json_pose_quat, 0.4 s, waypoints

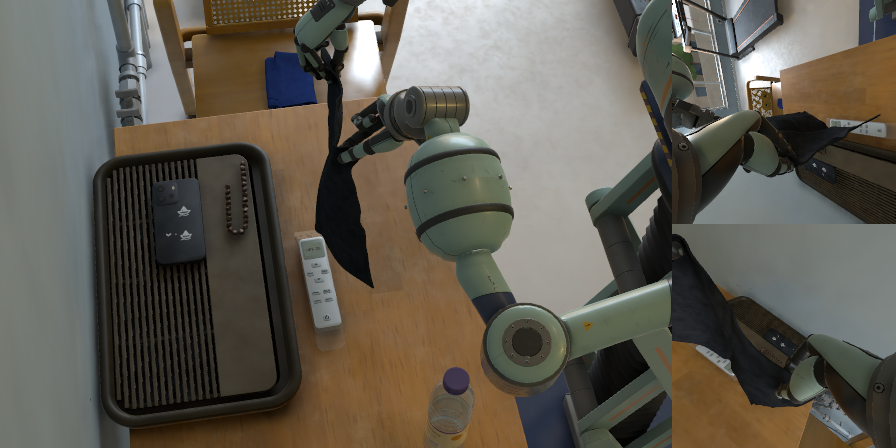R 524 -329 273, -15 13 -98, 97 19 -13, 0, tips 14 39 125, 23 49 125, 7 51 126, -10 43 56. L 531 -106 358, 75 -5 -66, 43 80 42, 0, tips 16 -41 125, 25 -51 126, 7 -49 127, -10 -43 56. Camera 691 818 1578, -8 -55 -83, -99 15 0
{"right": {"position": [0.524, -0.329, 0.273], "rotation": [0.101, -0.637, -0.764, -0.002], "gripper": 0.000, "thumb": [0.014, 0.039, 0.125], "index": [0.023, 0.049, 0.125], "middle": [0.007, 0.051, 0.126], "ring": [-0.010, 0.043, 0.056]}, "left": {"position": [0.531, -0.106, 0.358], "rotation": [0.396, 0.297, 0.862, 0.108], "gripper": 0.000, "thumb": [0.016, -0.041, 0.125], "index": [0.025, -0.051, 0.126], "middle": [0.007, -0.049, 0.127], "ring": [-0.010, -0.043, 0.056]}}

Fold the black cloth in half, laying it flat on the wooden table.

{"right": {"position": [0.536, -0.345, 0.289], "rotation": [0.011, -0.687, -0.722, 0.081], "thumb": [0.020, 0.077, 0.105], "index": [0.018, 0.031, 0.117], "middle": [0.004, 0.032, 0.114], "ring": [-0.010, 0.042, 0.056]}, "left": {"position": [0.536, -0.107, 0.323], "rotation": [0.409, 0.185, 0.885, 0.124], "thumb": [0.020, -0.079, 0.105], "index": [0.019, -0.034, 0.117], "middle": [0.004, -0.030, 0.114]}}
